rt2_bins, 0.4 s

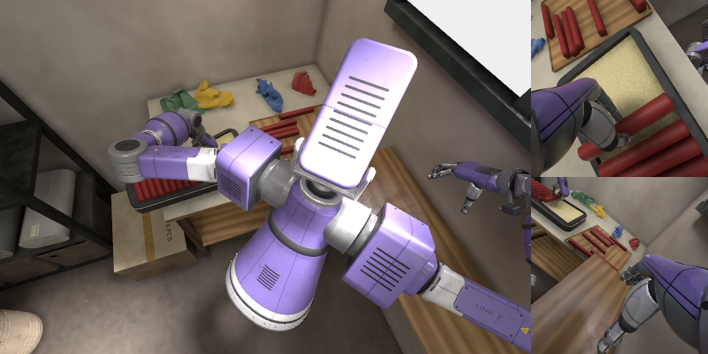R 331 -270 372, 0 0 -100, 47 88 0, 96, tips 15 -12 123, 21 106 124, 4 106 125, -13 107 122. L 119 516 98, -42 21 -88, -80 37 47, 12, tips 15 -27 124, 15 -63 126, 7 -45 62, -10 -43 56. Base. Camera -229 -63 1006, 41 30 -86, 60 -80 0

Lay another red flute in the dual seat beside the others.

0 128 128 128 128 128 128 0 128 128 128 128 128 128 128 128 128 128 128 128 126 128 116 128 131 128 255 128 128 128 128 128 128 128 128 128 128 128 128 128 128 128
